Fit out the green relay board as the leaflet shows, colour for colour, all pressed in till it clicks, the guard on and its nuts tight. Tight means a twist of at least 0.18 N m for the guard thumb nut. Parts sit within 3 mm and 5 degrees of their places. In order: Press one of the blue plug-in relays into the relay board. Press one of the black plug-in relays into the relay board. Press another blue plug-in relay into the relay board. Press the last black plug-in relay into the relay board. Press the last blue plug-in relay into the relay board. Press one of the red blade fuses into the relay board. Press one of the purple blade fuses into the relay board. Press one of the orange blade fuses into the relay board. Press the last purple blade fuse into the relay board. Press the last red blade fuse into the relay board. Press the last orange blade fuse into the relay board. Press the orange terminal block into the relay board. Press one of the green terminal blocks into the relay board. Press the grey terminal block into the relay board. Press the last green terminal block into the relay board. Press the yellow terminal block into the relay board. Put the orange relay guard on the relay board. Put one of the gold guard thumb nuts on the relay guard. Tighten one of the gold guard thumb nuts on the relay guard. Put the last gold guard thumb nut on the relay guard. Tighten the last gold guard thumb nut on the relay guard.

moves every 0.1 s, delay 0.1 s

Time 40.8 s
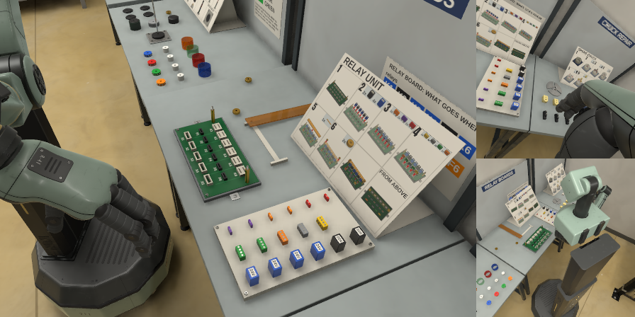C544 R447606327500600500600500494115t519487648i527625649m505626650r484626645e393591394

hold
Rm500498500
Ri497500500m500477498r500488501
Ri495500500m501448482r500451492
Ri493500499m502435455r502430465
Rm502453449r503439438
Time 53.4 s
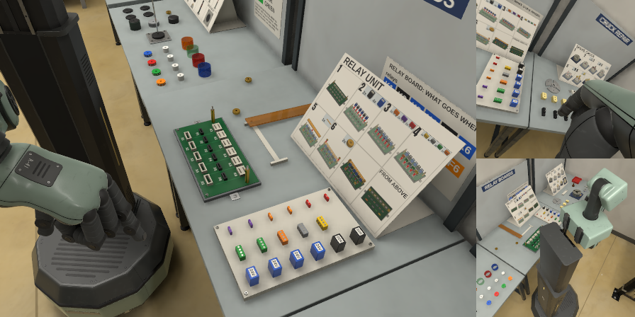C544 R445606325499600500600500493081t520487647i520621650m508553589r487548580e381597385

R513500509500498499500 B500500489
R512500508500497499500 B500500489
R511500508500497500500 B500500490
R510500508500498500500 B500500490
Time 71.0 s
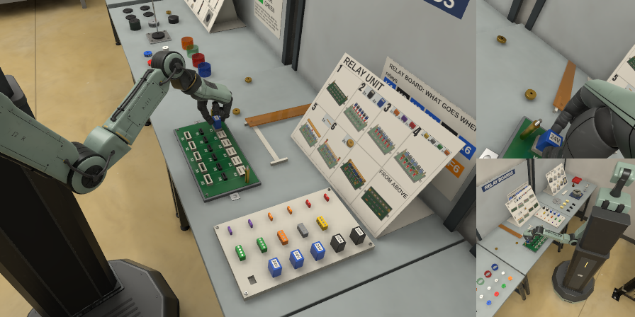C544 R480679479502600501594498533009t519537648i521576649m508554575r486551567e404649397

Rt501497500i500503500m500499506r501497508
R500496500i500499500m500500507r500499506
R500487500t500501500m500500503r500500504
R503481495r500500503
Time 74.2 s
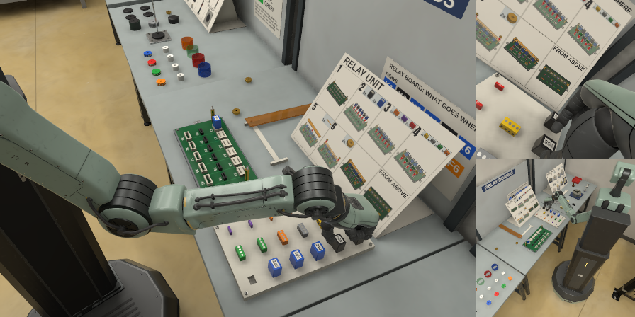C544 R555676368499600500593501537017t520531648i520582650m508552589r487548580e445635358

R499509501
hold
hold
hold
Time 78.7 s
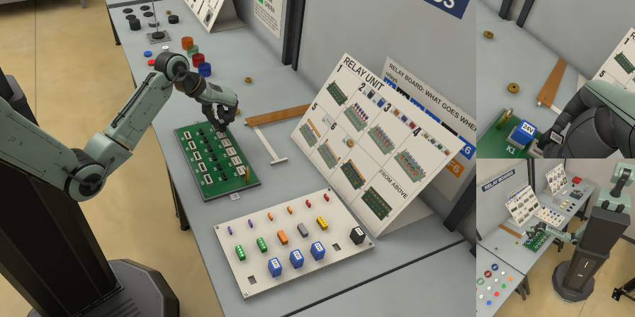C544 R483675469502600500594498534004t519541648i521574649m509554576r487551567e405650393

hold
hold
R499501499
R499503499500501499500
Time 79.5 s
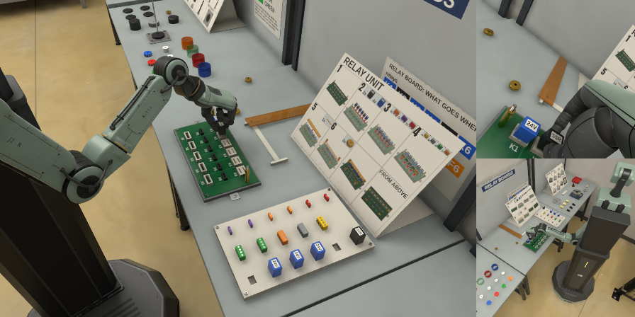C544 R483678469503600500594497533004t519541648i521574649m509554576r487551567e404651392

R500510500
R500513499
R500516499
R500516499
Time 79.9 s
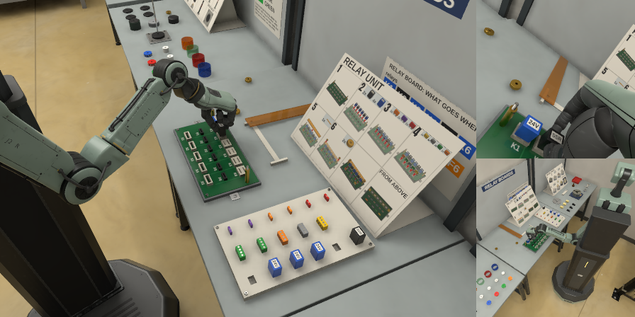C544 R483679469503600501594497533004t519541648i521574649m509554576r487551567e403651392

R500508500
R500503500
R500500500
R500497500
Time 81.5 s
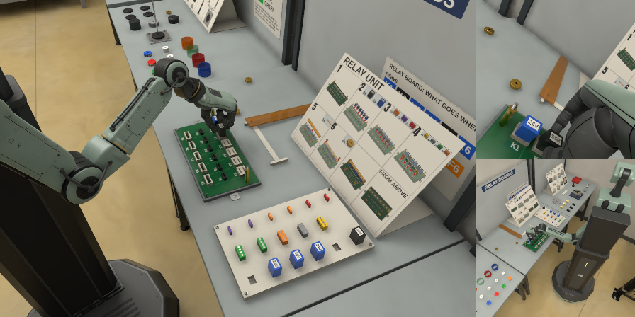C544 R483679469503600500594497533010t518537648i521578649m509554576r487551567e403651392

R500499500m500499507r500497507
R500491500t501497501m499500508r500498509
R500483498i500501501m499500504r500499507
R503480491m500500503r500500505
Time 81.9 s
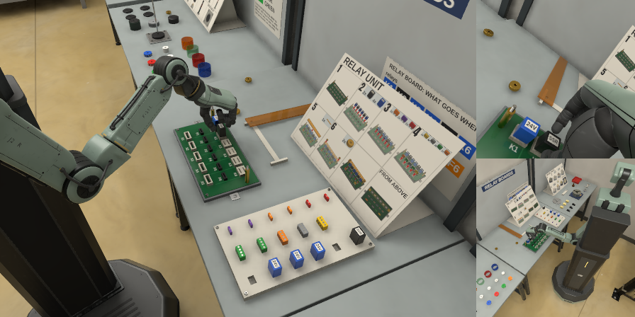C544 R483676469503600501594497533016t519531648i520581649m508553583r487549575e404651392

R506481481m500500503r500500503
R509483468
R512487458m500500503r500500501
R514491453500499501500m500500503
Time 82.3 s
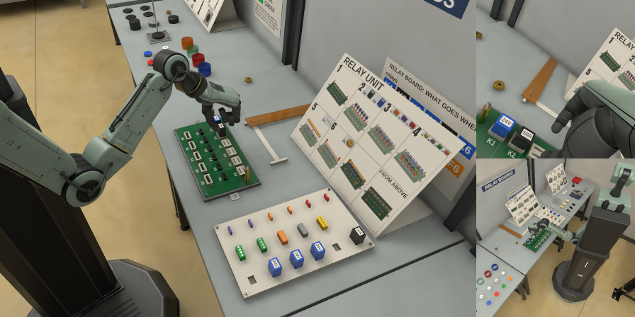C544 R486668458503600501594497533017t519531649i520582650m508553586r487549579e405651390

R514494452
R515496452m500500502
R515497452499500500500
R514497452
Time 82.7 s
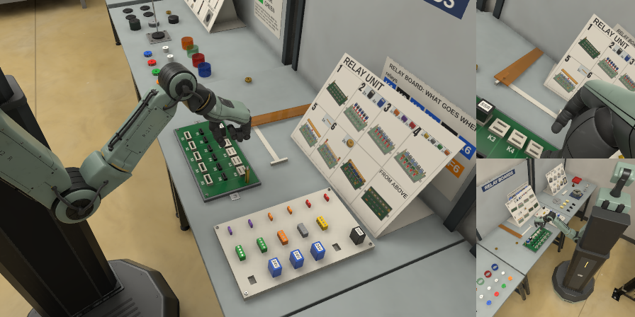C544 R492665437502600501594498534017t519531649i520582650m508553589r487549579e404654381

R514498452499499501500
R514500452
R515500452
R515500452
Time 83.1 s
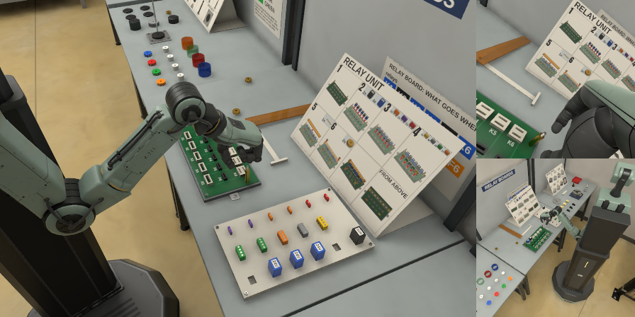C544 R498665415501600501594499535017t519531649i520582650m508552589r487549579e404655374

R514501452
R514502452499500500500
R514502452499499500500
R514503452
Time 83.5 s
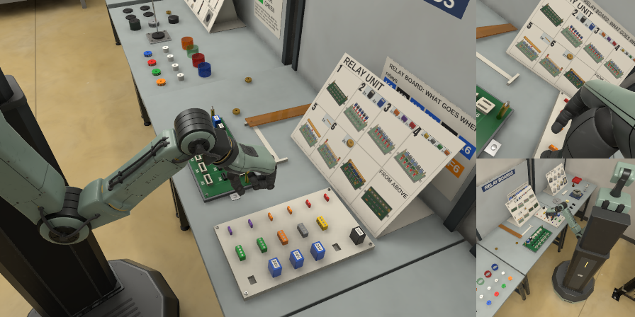C544 R505665393501600501593499536017t519531649i520582650m508552589r487549579e406655368

R515504452
R515505453
R514507453499500501500
R514510453
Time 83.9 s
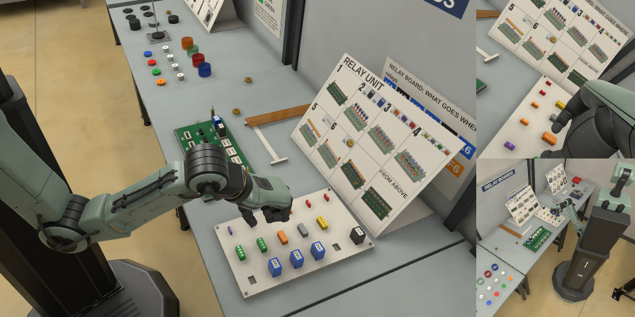C544 R511667372500600501593499536017t519531649i520582650m508552589r487549579e409654362

R513512456
R510516465499499500500
R507519476
R503522488
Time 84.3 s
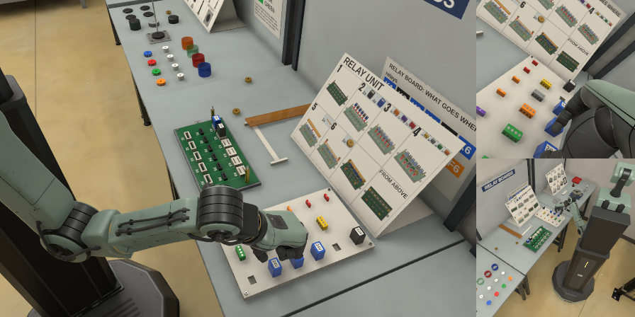C544 R516674354499600500593501537017t519531649i520582650m508552589r487549579e414652356

R500522497
R500514501
R500504501
hold
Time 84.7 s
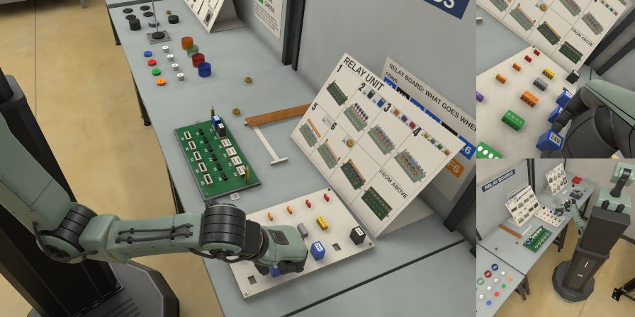C544 R516681353500600500593501537017t519531649i520582650m508552589r487549579e412653356

hold
Rt500502500i500497500
Rt500506500i500494500
Ri500494500
Rt500505500i501493500
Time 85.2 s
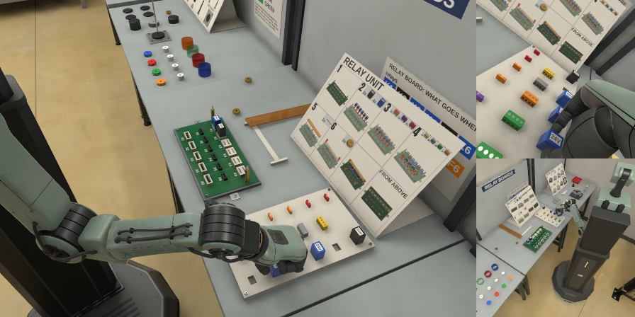C544 R516681353500600500593500537014t520533649i520579650m508553589r487549579e412653356

Rt500505500i501493500
Rt500505500i501496500
Rt501512497i502487496m500500499r500500499
Rt502524491i504475490m500500496r500500496
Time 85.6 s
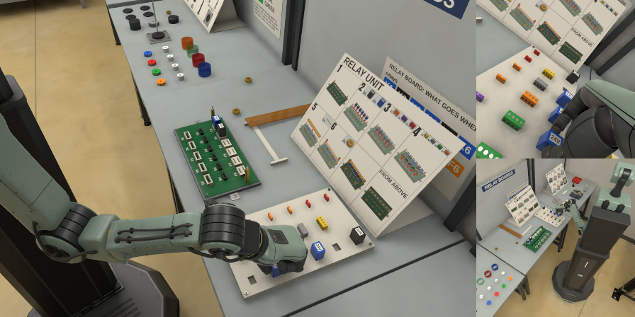C544 R516681353500600500593500537007t519537649i521574651m508553589r487549579e412653356

R500499500t504534485i506466483
R500490500m500500496r500500496
R499481501t505535485i507465484m500500496r500500497
R497476509m500500496r500500497
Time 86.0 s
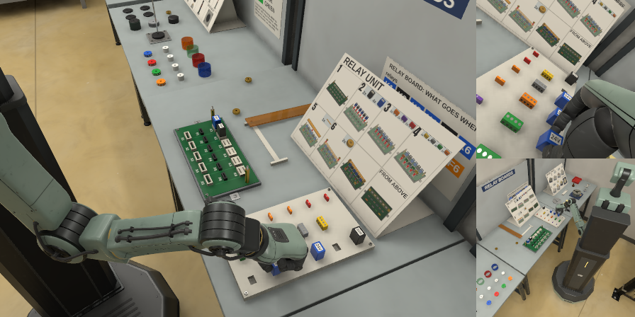C544 R516678353500600500593500537004t519539648i522572650m508553585r487549575e412653356

R495475519m500500496r500501497
R491479532500501500500
R488484542m500500496r500501497
R487488547501500500500
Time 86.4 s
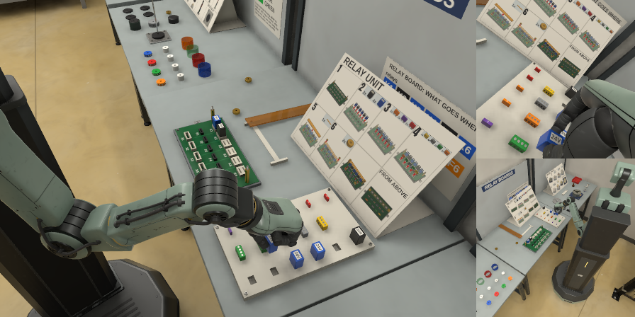C544 R513669364500600499593500536004t519539648i521572650m508553580r487550571e413653358

R486490548501500500500m500500497r500501497
R486493548m500501498
R487494548
R486495548m500501499r500501499
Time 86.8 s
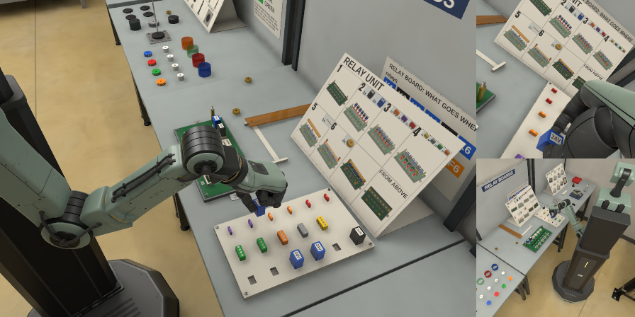C544 R507664385501600500593500536004t519539648i521572650m508554577r487551568e409654364

R486496548501501499500
R486497548
R486498548
R486499549
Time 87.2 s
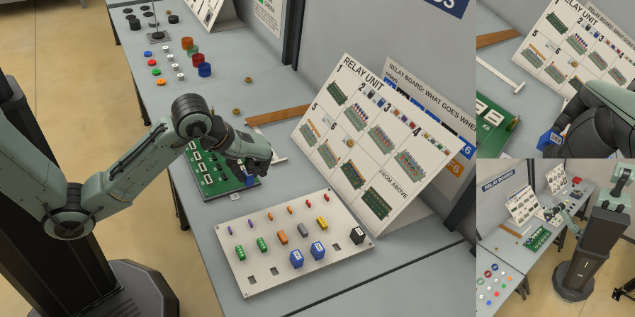C544 R501663407501600500594499535005t519539648i521572650m508554576r487552568e406654370

R486500549
R486500548500501500500
R486501548
R486503548501500500500
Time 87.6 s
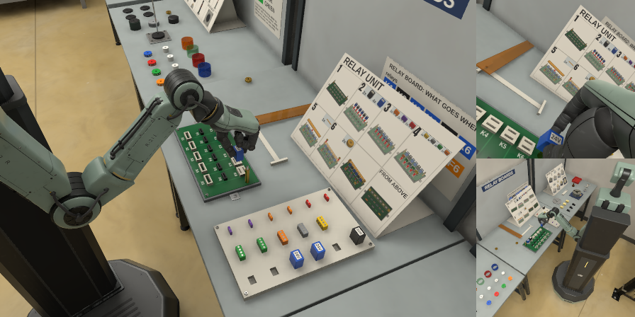C544 R495663429501600499594499534005t519539648i521572650m508554576r487552568e406654377

R487505548
R487508547
R487511545501500499500
R489516535
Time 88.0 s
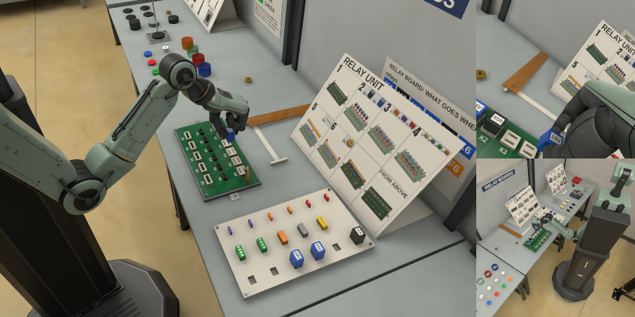C544 R490666450502600500594498534005t519539648i521572650m508554576r487552568e406652385

R492520524
R496519511
R499514502t507534486
R500507500
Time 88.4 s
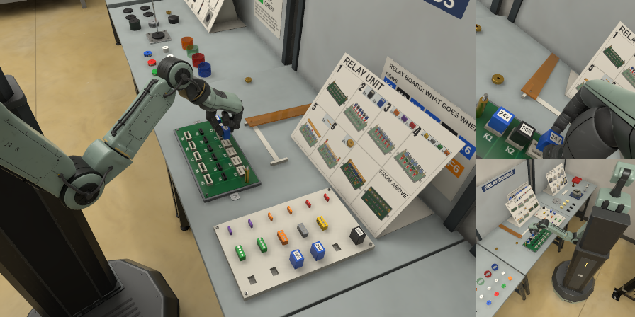C544 R487674459502600500594498534005t519539648i521572650m508554576r487552568e405652388

R500502499
hold
R500500500
hold
R501501500500501500500
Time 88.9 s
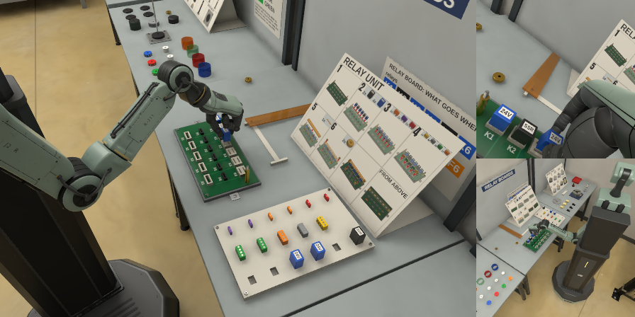C544 R487675459502600501594498534005t520539648i521572650m508554576r487552568e404652388

R501503500
R500505500
R500507499
R500508499
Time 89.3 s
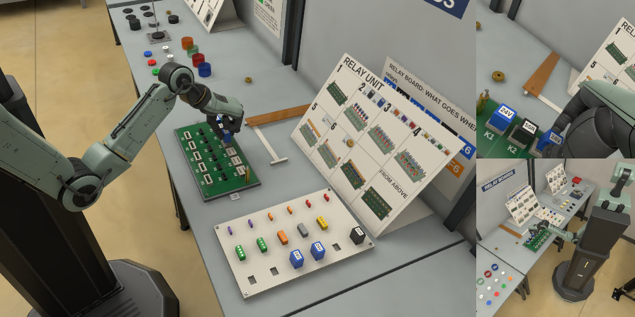C544 R488677459502600500594498533005t520539648i521572650m508554576r487552568e404652387

R500509500
R500511500
R500514500499500500500
R500516499
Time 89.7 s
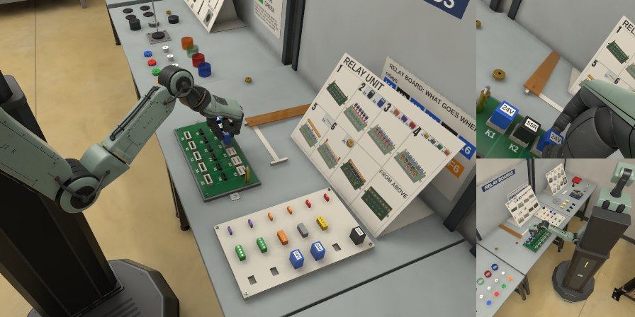C544 R488678459503600501594497533005t519539648i521572650m508554576r487552568e403652387

R500517499t504535486
R500509499
R500504499
R500501499
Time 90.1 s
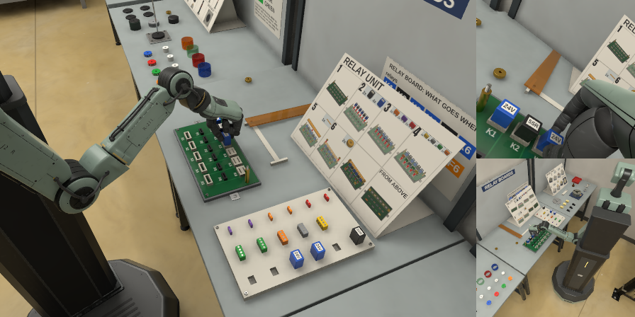C544 R487679459503600501594497533005t519539648i521572650m508554576r487552568e403653387

R500499499
R500498499
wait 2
Rt502518494i503481493
Rt500501500i500500501
Rt500499500i500501500
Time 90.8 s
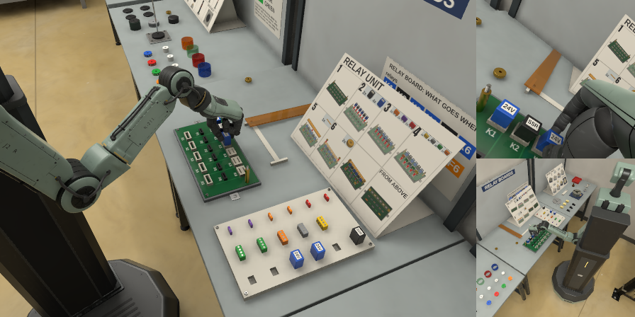C544 R487679459503600500594498533005t519539648i521573651m508554576r487552568e403653387

hold
Rt500500499i500500499
Rt500500499i500500499
R500500500t500496499i499504499m500500501r500500501
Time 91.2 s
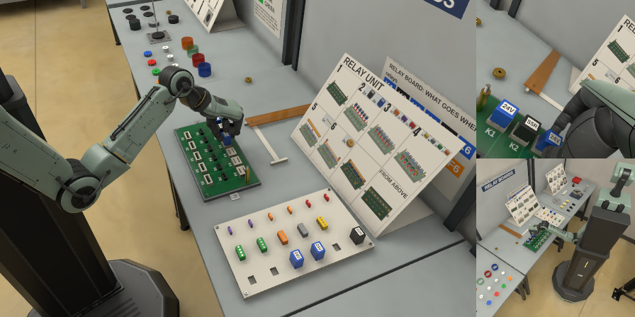C544 R488679459503600500594498533009t519537648i521575651m508554576r487552568e403653387

Rt500492500i499509499m500501504r500498505
Ri499508500m500498508r500499506
Rt500497501i499503500m500496507r500499506
R500495500i500499500m499499507r500499506
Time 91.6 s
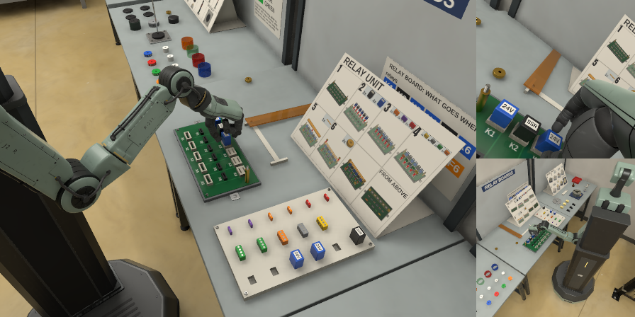C544 R488679459503600500594498533019t519530648i520583650m509553582r487550573e403653387

R500487500t500502500m499500506r500499505
R502481496m499502504r500499504
R505479487m500500503
R510481475
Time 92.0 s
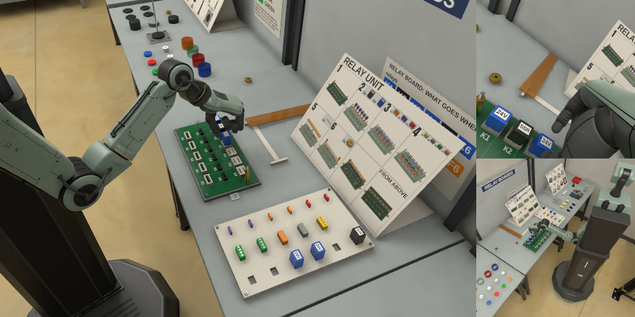C544 R488673458503600500594497533017t519531648i520582650m508552588r487549579e404652388

R515485464m500500501r500500501
R518489457500499501500
R520492455
R520495454
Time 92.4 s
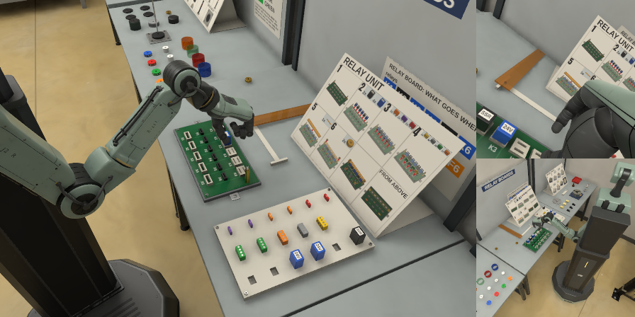C544 R495666441502600501594498534016t519531648i520582650m508552589r487549580e406653383

R519496454
R519497454499500501500
R520498454
R520499454499499500500
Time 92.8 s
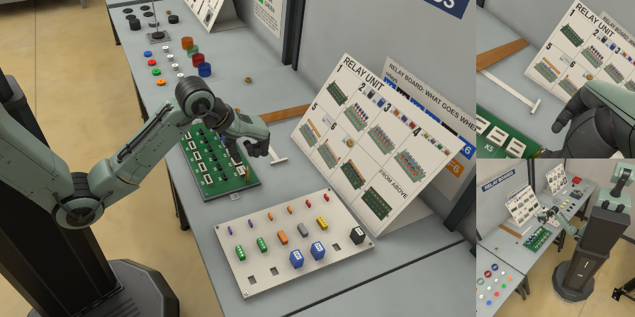C544 R503665420501600501594499534016t519531648i520582650m508552589r487549580e409653377

R520501454
R520501454
R519501454500500500500
R519502454
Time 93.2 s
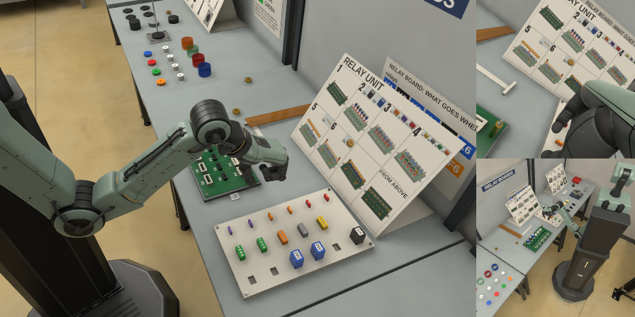C544 R512665400501600500594499535016t519531648i520582650m508552589r487549580e412653371

R520503453499499500500
R520505454
R520506454500500500500
R519508455500500500500
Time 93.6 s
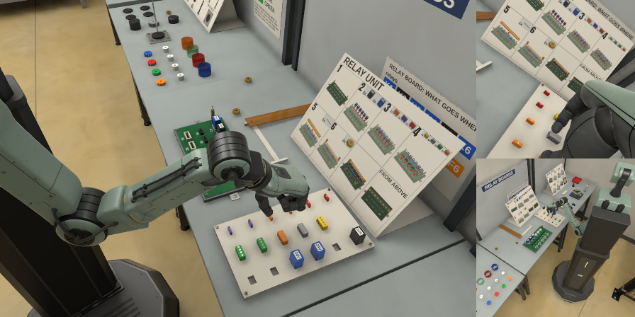C544 R521667379501600500593499536016t519531648i520582650m508552589r487549580e418651364

R518510456
R516514462499500500500
R512518471
R507522483
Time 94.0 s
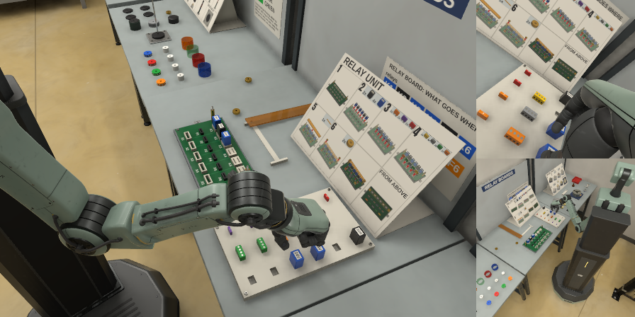C544 R527671362500600500593500537016t519531648i520582650m508552589r487549580e423648357

R502524494
R500519500
hold
hold
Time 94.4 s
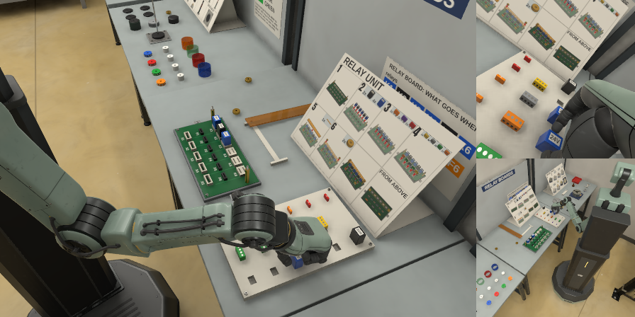C544 R529681358500600500593500537016t519531648i520582650m508552589r487549580e422649356

R500500500500500500500
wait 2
Rt500502500i500497500
Rt500504500i500496500
Ri500496500
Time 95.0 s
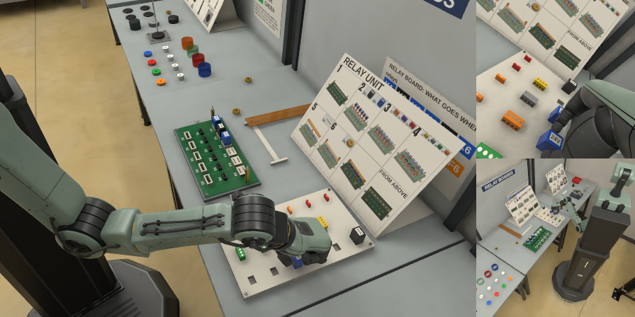C544 R529681358500600500593500537016t519531648i520581650m508552589r487549580e422649356

R499500500t500504500i500495500
Rt500503500i500495500
Rt500503500i500495500
Rt500503500i501495500
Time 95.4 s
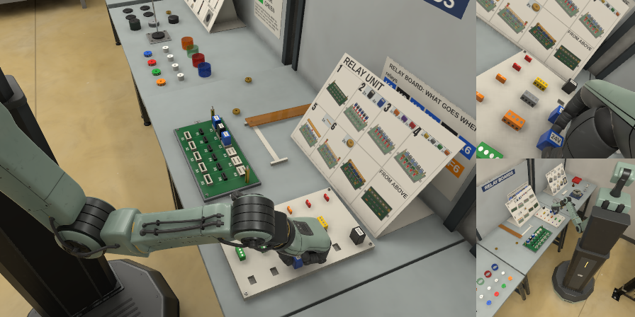C544 R529681358500600500593500537008t519536648i521575650m508552589r487549580e422649356

Rt501504499i501494498
Rt502517495i503482494m500500497r500500497
Rt503530488i505471487m500500496r500500496
R500496500t504534486i506469485
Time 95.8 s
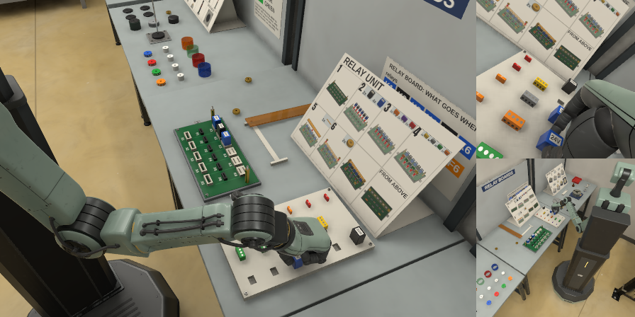C544 R529681358500600500593500537005t520538648i521572650m508552588r487549578e422649356

R500491500i505467485m500500496r500500497
R498483505m500500496r500500497
R494477513r500500497
R489477524t506532487m500500496r500500497
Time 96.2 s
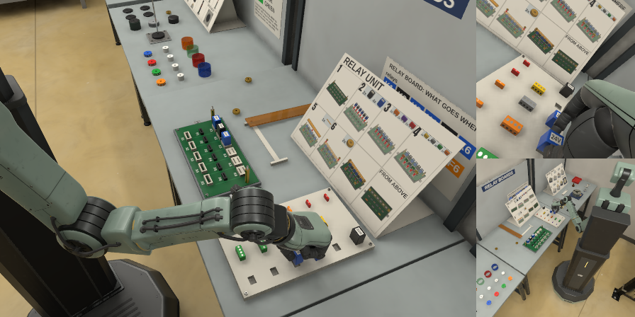C544 R528676359500600500593500537004t518539648i521572650m508553583r487549574e422649356

R485479535500500500500r500501497
R482482543m500500496r500501497
R480485546500501500500
R480488546m500501497r500501497
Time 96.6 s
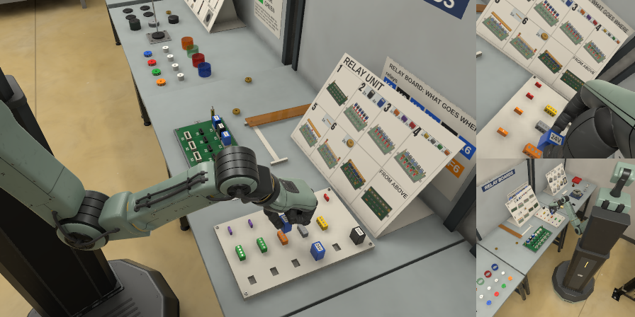C544 R523668373501600500593499537004t518539648i521572650m508553579r487550571e420650361

R481490546
R481491546501500500500
R480492546
R480493546
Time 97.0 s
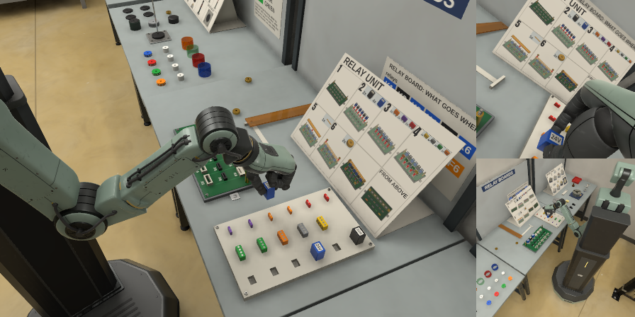C544 R513663396502600500594499535004t518539648i521572650m508554576r487551568e415652368

R480494546
R480495546501501500500
R480496547
R480497547
